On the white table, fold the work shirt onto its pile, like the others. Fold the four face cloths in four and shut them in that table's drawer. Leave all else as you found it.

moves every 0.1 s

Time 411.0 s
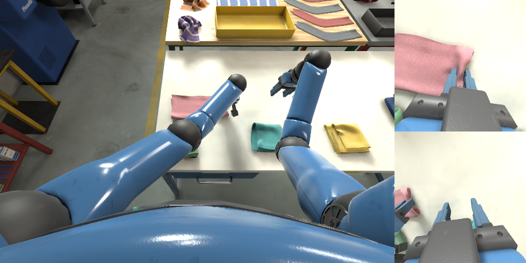C562 R590662385486597522599514502051e573632301 L529685386489595529599509507020e489614305 E500562

L500502500500500499490
L500502500500500499490
L500503500500500500494
L500503500500500500494
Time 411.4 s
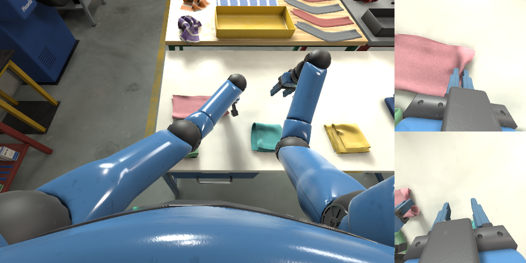C562 R590662384486597521599514502051e573632301 L529685386489595529599509507010e489614305 E500562

L500503499500500499495
L500503500499500499495
L500503500499500500495
hold
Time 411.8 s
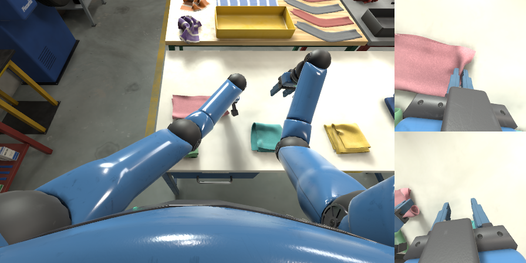C562 R590662384486597522599514502051e573632301 L529685386489595529599509507009e489614306 E500562

hold
L499495500500500499500
L497489499500501498500
L494483500499501498500
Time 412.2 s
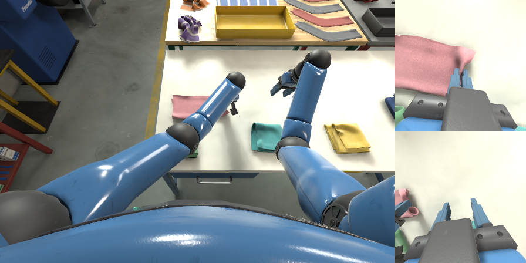C562 R590662384486597521599514502051e573632300 L528682385491595529600507506008e487617304 E500562

L491478500499500498500
L489477499499500497500
L486478499500501497500
L483480499500501496500
